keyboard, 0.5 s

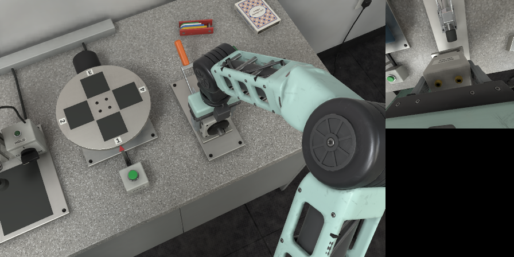R 46 826 392, 0 100 0, 91 0 42, 80. Camera 949, 0 91 40, 100 0 0

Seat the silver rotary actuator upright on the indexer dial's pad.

> a29 r49 s13 x10
